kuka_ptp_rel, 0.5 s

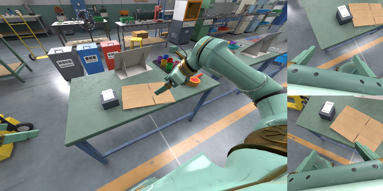R joints 43 69 -16 136 111 -100 50, 425 -266 1085, 47 33 -82, 57 -82 0, 110. L joints 44 68 -17 136 111 -101 51, 426 262 1085, 47 -33 -82, -57 -82 0, 110. Torso joints 328. Base. Head -25 45. Camera 143 -34 1367, 64 -30 -71, -42 -91 0

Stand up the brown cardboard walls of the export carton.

R: PTP_REL {A1 -0.41, A2 0.06, A3 0.27, A4 -0.29, A5 -0.06, A6 0.25, A7 -0.49}
L: PTP_REL {A1 0.67, A2 -0.43, A3 -0.61, A4 -0.11, A5 -0.02, A6 -0.49, A7 0.41}
SET_base({forward 7.7, left -29.0, turn_left 0.70})
